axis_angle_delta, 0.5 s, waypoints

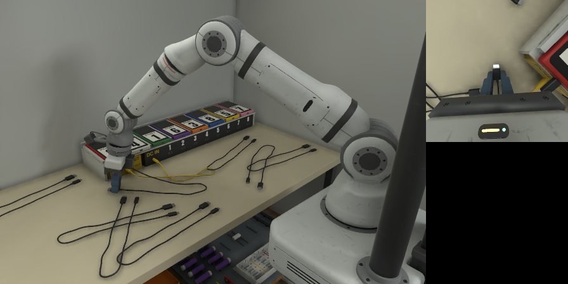R 643 336 14, 12 13 -98, 74 -67 0, 15. Base. Camera -250 708 600, 69 -58 -43, -65 -76 0

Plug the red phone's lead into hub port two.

position: -1.2 -0.3 3.5; rotation: 0.00 0.01 -1.00 3.0; gripper: 0.0
